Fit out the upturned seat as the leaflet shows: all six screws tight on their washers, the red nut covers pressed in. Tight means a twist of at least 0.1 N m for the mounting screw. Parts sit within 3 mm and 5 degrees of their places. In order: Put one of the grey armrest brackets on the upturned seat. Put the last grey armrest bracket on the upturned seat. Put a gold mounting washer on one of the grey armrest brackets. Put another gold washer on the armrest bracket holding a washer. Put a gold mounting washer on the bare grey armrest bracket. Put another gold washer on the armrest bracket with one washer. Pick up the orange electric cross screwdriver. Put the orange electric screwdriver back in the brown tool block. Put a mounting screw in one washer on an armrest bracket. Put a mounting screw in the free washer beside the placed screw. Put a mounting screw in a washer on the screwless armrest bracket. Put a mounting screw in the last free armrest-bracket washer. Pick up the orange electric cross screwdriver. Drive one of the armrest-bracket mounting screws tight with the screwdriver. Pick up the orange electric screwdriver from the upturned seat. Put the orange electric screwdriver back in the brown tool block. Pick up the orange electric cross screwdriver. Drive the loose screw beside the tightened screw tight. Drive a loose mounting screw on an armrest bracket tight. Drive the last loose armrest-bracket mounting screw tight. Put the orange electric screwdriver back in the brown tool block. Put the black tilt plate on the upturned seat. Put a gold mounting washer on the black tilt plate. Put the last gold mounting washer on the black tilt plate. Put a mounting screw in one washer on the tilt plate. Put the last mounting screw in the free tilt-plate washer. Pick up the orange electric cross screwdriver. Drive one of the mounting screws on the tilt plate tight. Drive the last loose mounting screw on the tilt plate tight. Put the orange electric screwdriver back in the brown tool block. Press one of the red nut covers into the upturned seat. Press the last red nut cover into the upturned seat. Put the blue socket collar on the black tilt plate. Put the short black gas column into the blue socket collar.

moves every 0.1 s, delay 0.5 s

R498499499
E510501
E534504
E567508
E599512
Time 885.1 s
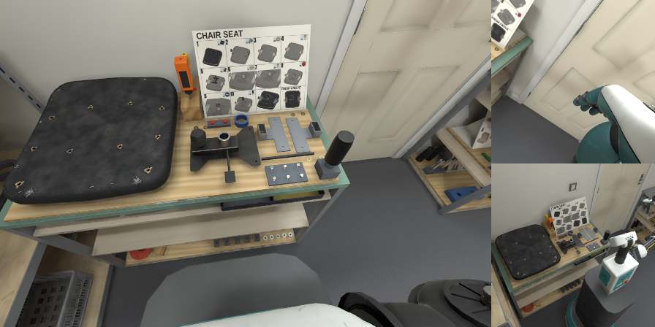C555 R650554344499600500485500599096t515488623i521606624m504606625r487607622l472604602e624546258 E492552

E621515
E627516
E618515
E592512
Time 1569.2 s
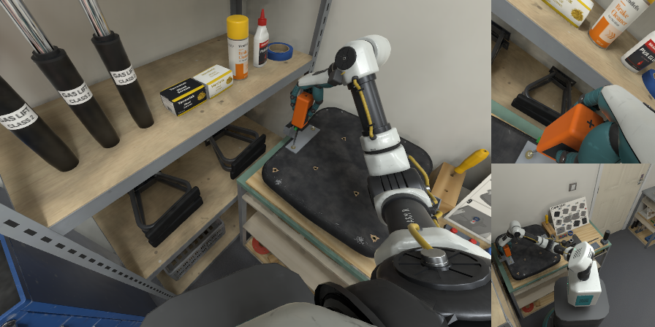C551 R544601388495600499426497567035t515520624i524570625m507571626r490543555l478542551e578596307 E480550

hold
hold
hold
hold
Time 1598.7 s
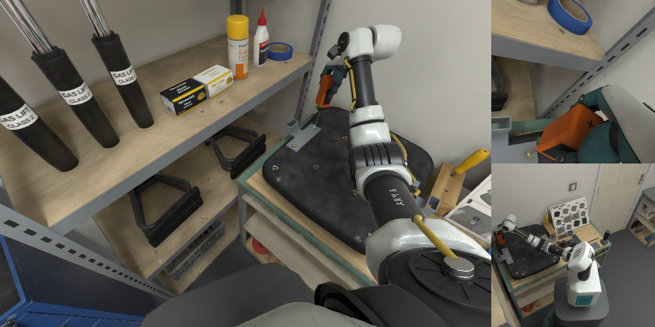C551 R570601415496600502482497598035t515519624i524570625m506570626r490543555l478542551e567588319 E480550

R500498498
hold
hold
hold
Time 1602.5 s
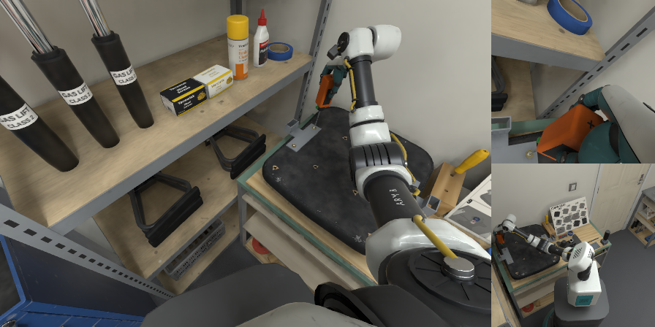C551 R570601415496600502482497598035t514520624i524570625m507571626r490543555l478542551e567588319 E480550

hold
hold
Rt505535489
hold
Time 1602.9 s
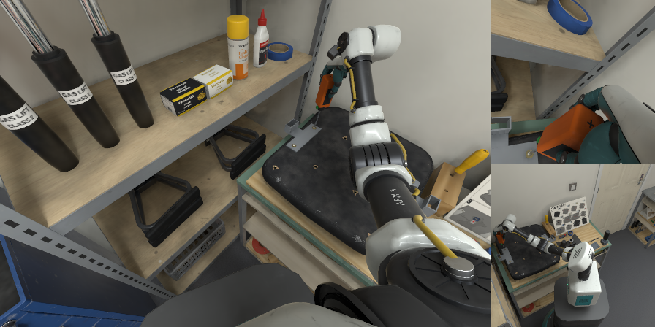C551 R570601415496600502482497598035t514519624i524570625m507571626r490543555l478542551e567588319 E480550

hold
hold
hold
hold
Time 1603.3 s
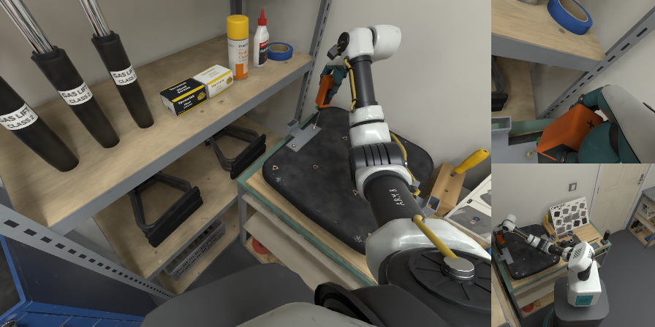C551 R570601415496600502482497598035t514519624i524570625m507571626r490543555l478542551e567588319 E480550

hold
hold
hold
hold
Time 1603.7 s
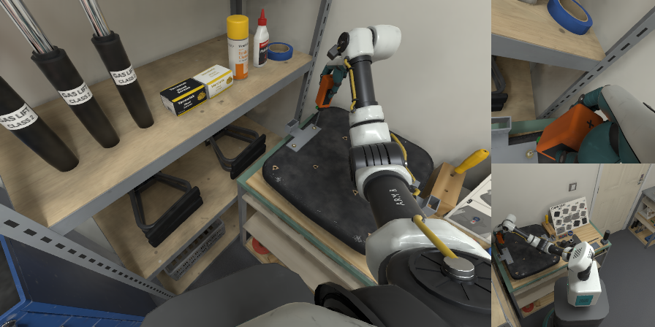C551 R570601415496600502482497598036t515519624i524570625m507571626r490543555l478542551e567588319 E480550

hold
hold
hold
hold
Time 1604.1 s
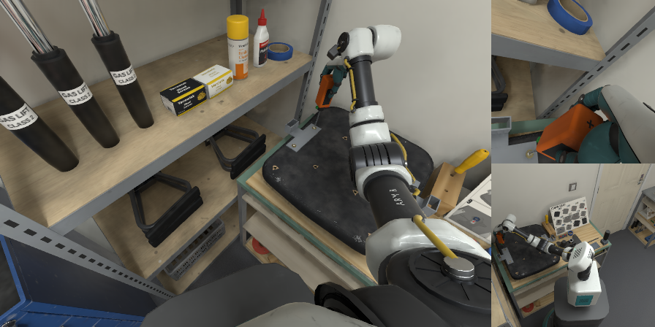C551 R570601415496600502482497598036t515519624i524570625m507571626r490543555l478542551e567588319 E480550

hold
hold
hold
hold
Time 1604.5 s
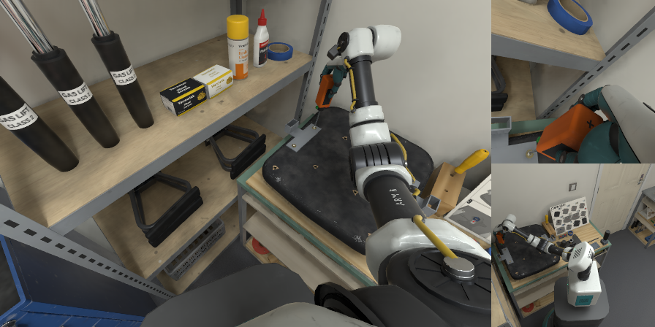C551 R570601415496600502482497598036t515519624i524570625m507571626r490543555l478542551e567588319 E480550

hold
hold
hold
hold
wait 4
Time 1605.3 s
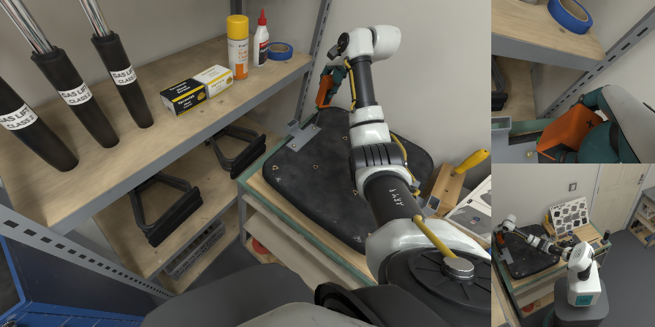C551 R570602415496600502482497598036t516519624i524570625m507571626r490543555l478542551e567588319 E480550

hold
hold
hold
hold
hold
R499499498
hold
hold
R499500499
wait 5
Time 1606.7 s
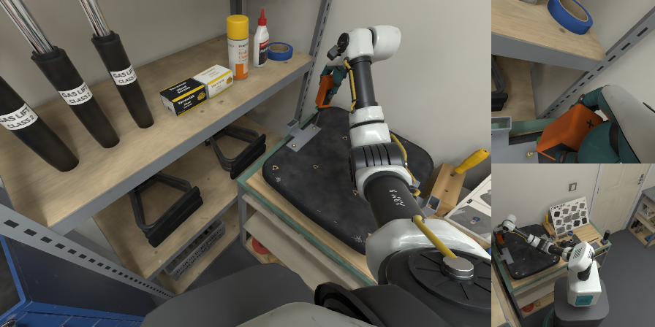C551 R570602415496600502482497598036t516519624i524570625m507571626r490543555l478542551e567588319 E480550

hold
Rt508535488
hold
hold
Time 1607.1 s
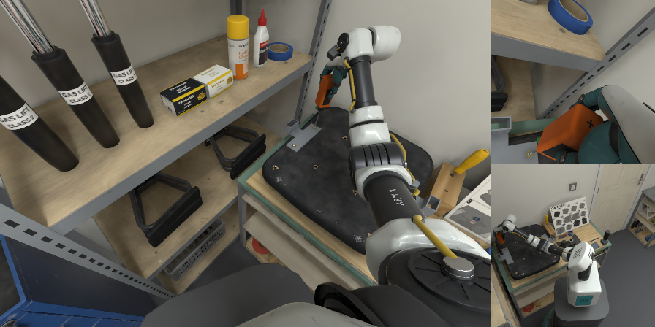C551 R570602415496600502482497598036t515519624i524570625m507571626r490543555l478542551e567588319 E480550

hold
R500499498
R499498498500500500500t510535488m498482493
R499498498500499500500
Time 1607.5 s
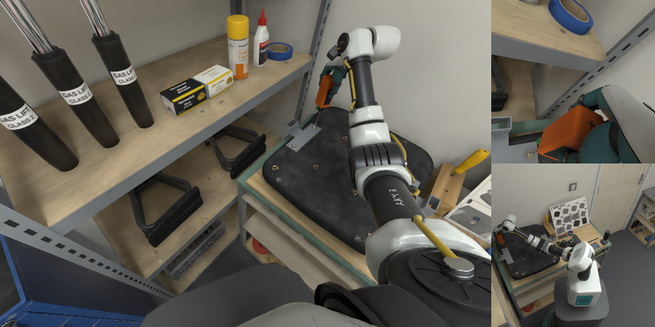C551 R570602415496600502481497598035t512520624i524569625m508572626r490543555l478542551e567588319 E480550

R500497498500498500500
R500497498500497499500
R499497499500497499500
R499496499
R499495499500499500500
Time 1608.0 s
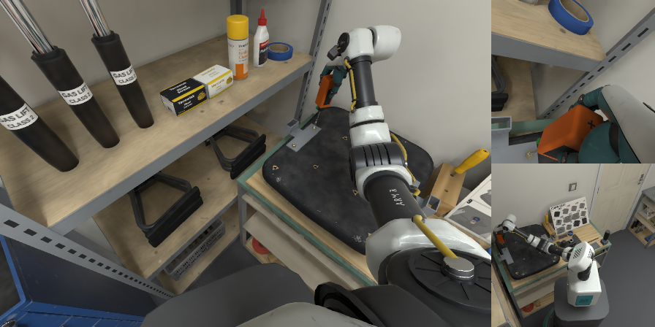C551 R570602415496600502481497598035t513520624i524569625m507572626r490543555l478542551e567588319 E480550

R499494498
R499492498
R500490497501501500500
R499488498
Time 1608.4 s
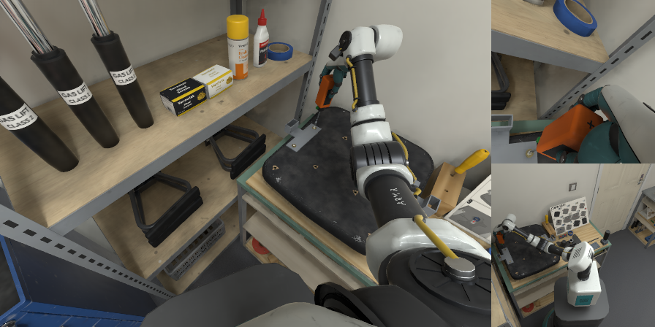C551 R570602415496600502476497597036t515520624i524570626m507571626r490543555l478542551e567587319 E480550

R499484498
R499481498
R500481496
R499488497i497481494m499485495
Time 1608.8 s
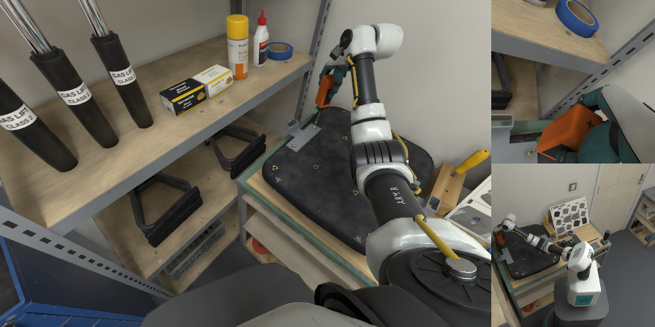C551 R570601415496600501475498597036t515519624i524570626m507571626r490543555l478542551e567586319 E480550

R500492499
Rt501536488
hold
Rt499535488
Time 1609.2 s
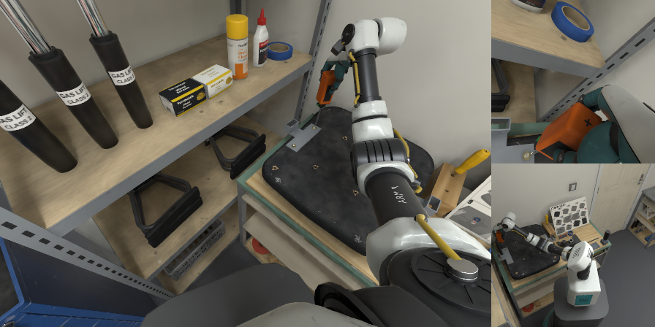C551 R570597415496600503476496597035t520519624i524570626m506569625r490543555l478542551e567585319 E480550

hold
Rt498535488i499481494
B500500499
B498500493
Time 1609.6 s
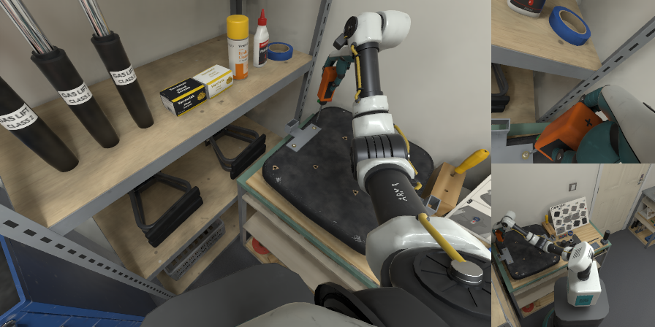C551 R570595415496600502476497597035t521519624i522571626m506569625r490543555l478542551e567583321 E480550

B495500480
Rt499535488m500485494 B492500466
B489500453
B487499443
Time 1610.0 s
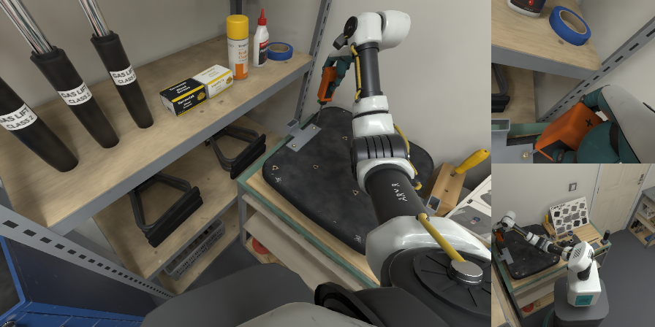C551 R570595415496600502476497597035t519519624i522571626m506569626r490543555l478542551e567584321 E480550

B485500434
B484500429
B483500427
Rt501534489 B483500428
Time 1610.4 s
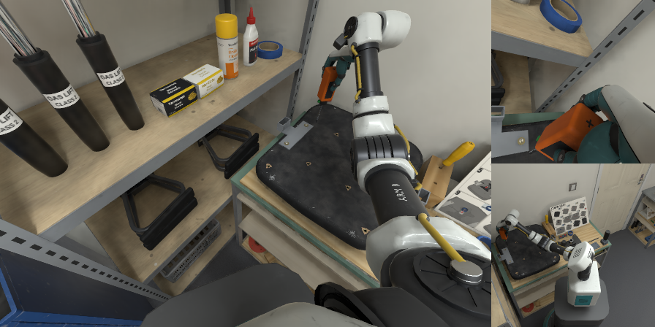C551 R574595413496600502477497597035t518520624i522570626m506570626r490543555l478542551e569584318 E480550

B485500433
B487500440
B488500449
B491500462
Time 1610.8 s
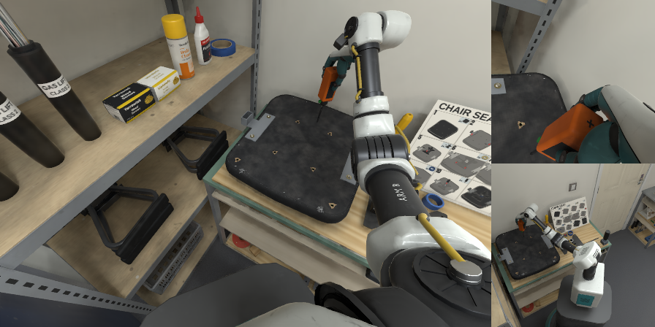C551 R578593414496600502477497597035t515520624i523570626m506571626r490543555l478542551e573582320 E480550

B494500474
B497500488
hold
hold
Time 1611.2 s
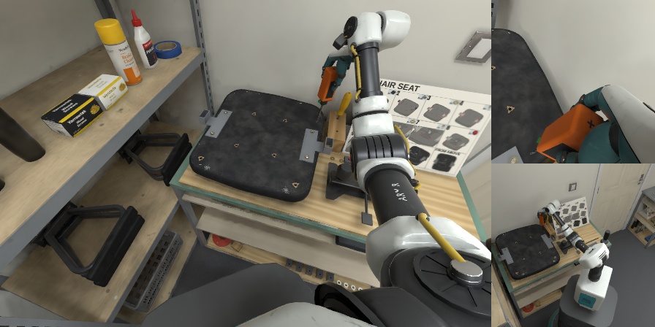C551 R578594412496600502478497597035t514520624i523570625m506571626r490543555l478542551e571583318 E480550

hold
hold
hold
hold
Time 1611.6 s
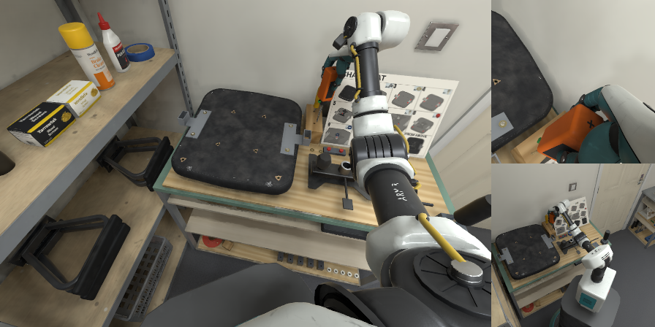C551 R571598410496600502476497597035t514520624i523570625m506571626r490543555l478542551e567587316 E480550

hold
hold
R500497500500503500500
R501497502500506500500
